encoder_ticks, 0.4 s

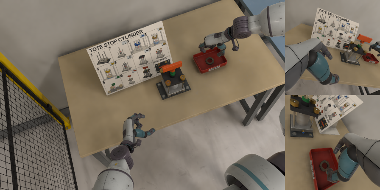R joints 121 54 -116 104 72 -32 23, 747 -208 90, 0 0 -100, 80 60 0, 39, tips 22 17 145, 22 100 146, 9 54 92. L joints -9 98 1 120 1 6 137, 578 315 143, 3 -77 -64, -100 -3 0, 42, tips 21 -15 153, 22 -101 155, 9 -54 92. Torso joints 452. Base. Camera 121 445 1350, 44 -14 -89, -52 -85 -12
3420,2664,724,3230,2870,1685,2310,39,22,17,145,22,100,146,9,54,92,1950,3168,2061,3416,2057,2120,3606,42,21,-15,153,22,-101,155,9,-54,92,452,0,0,2048

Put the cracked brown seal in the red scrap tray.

3448,2720,763,3374,2685,1528,2635,39,22,17,146,22,100,147,9,54,92,1951,3168,2061,3416,2057,2120,3606,42,21,-15,153,21,-101,154,9,-54,93,452,0,0,2048
